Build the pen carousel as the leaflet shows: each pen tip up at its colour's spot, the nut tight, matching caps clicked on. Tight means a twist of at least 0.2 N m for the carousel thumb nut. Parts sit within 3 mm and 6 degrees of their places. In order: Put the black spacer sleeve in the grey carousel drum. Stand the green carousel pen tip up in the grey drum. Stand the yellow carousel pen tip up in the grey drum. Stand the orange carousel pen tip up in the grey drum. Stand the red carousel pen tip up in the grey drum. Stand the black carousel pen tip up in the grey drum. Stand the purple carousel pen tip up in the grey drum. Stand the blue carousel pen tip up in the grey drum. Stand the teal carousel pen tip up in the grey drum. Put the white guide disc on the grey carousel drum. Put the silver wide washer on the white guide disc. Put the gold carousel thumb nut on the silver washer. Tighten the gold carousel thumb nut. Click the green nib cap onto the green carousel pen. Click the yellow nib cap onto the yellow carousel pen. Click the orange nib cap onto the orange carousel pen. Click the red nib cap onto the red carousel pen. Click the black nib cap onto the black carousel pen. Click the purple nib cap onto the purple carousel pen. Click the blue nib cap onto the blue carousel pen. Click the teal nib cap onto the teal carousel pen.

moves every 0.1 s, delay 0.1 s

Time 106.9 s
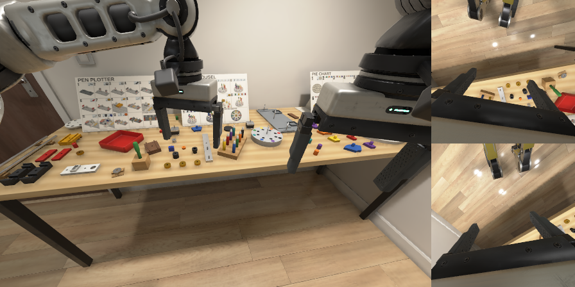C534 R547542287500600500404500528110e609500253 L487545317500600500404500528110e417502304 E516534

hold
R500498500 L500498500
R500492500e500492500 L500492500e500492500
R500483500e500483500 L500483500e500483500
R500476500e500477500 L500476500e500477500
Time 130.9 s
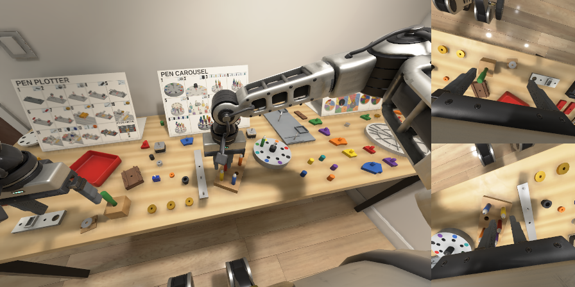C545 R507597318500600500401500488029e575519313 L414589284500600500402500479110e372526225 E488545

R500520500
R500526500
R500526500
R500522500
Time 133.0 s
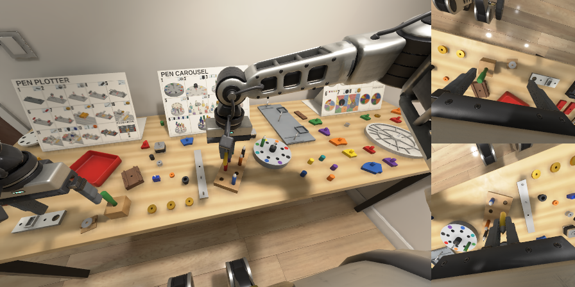C545 R512583323500600500401500490012e582513310 L414589284500600500402500479110e373526225 E488545

R541500536500505500500
R542501536500504500500
R542500536500504499500e520503490
R542500535501504499500e516501491
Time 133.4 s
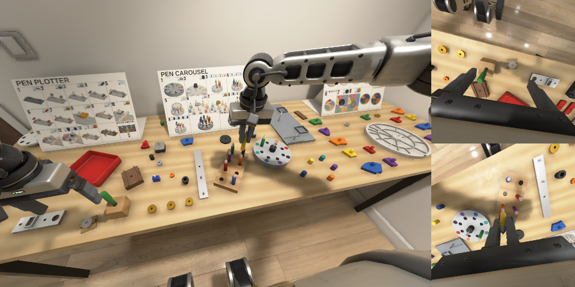C545 R530583338500600499400500497012e593516305 L414589284500600500402500479110e372526225 E488545

R541500535501504499500
R541501536501504500500
R541501536500504500500
R541502535500504500500
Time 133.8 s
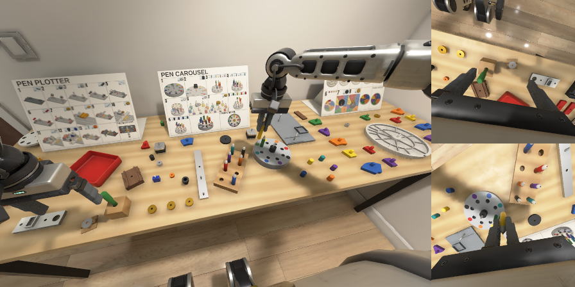C545 R545584351500600500400500502012e597517303 L414589284500600500402500479110e372526225 E488545

R536510531
R529522525501503499500
R516534514
R505540505
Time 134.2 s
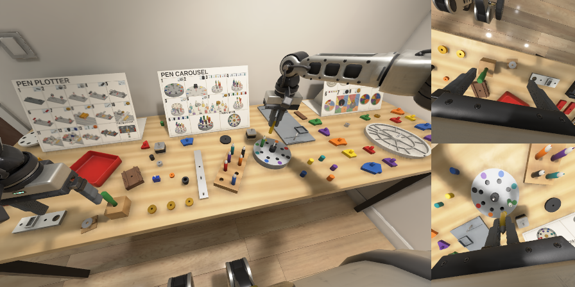C545 R559590363500600500400500507012e598522303 L414589284500600500402500479110e372526225 E488545

R500534501
R500522500e497505502
R500510500
hold
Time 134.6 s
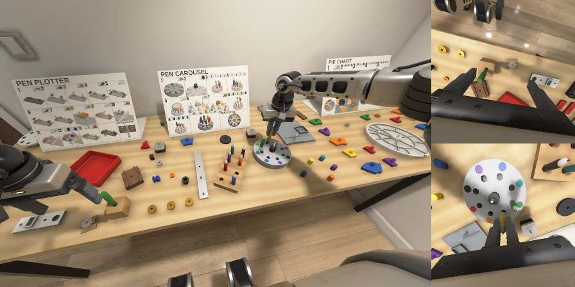C545 R560602364501600500400501507012e596526305 L414589284500600500402500479110e372526225 E488545

R499500500
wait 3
R500503500
R500507500
R500510500
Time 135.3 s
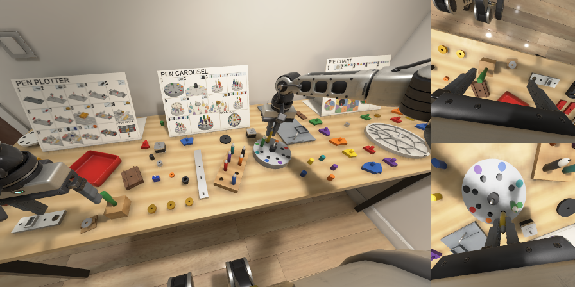C545 R560603364500600500400500506012e596526305 L414589284500600500402500479110e372526225 E488545

R500510500
R500511500
R500510500
R500506500
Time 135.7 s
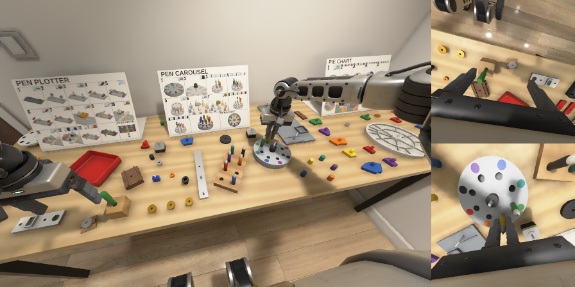C545 R560607364500600500400500506012e595528306 L414589284500600500402500479110e372526225 E488545

hold
hold
R500501500500500500510
R500501500500500500509
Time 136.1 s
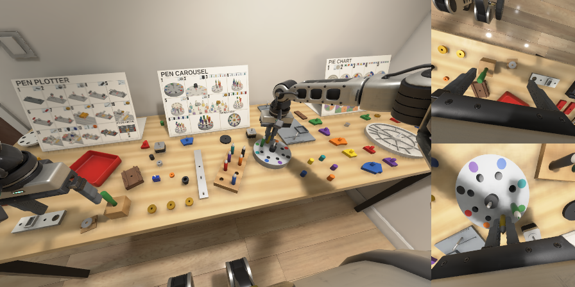C545 R560609364500600500400500506014e595529306 L414589284500600500402500479110e372526225 E488545

hold
hold
R500494500
R500484500
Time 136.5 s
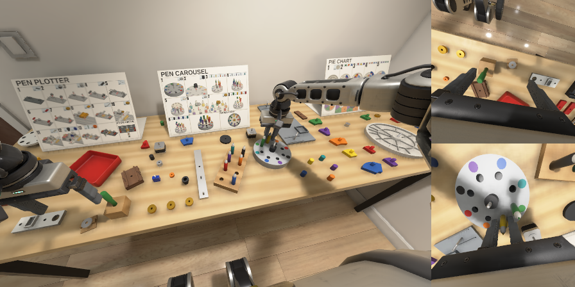C545 R560609364501600500400500506021e595529306 L414589284500600500402500479110e372526225 E488545

R498472498
R495462496
R485466488
R472481477
